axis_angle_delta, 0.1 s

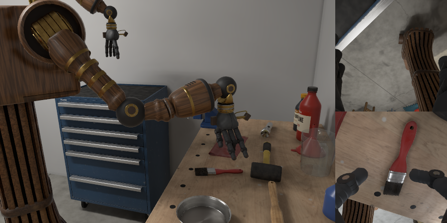R 589 -483 86, 0 -5 -100, -18 -98 5, 53, tips 0 -40 140, 23 103 129, 0 30 131, -23 103 129. L 435 370 377, 0 0 -100, 0 -100 0, 126, tips 0 76 145, 23 -74 147, 0 -74 147, -23 -74 147. Camera -17 -1232 534, 42 86 -30, 89 -45 -3

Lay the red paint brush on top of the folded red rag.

right position: -1.1 -1.1 -0.8; rotation: 0.06 0.06 -1.00 8.0; gripper: 4.2; thumb: 0.0 1.0 -0.9; index: 0.0 0.0 0.0; middle: 0.0 -0.1 0.0; ring: 0.0 0.0 0.0
left position: 0.0 0.0 0.0
